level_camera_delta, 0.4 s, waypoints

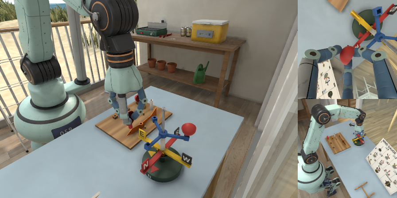R -62 273 367, 3 100 -3, 85 -4 -53, 19, tips 0 -22 146, 11 9 143, -13 9 143. Base. Camera 1240, -1 51 86, 100 2 0

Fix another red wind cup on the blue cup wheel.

R547496457500517498485t500506498i500498500m500498499 B500500500
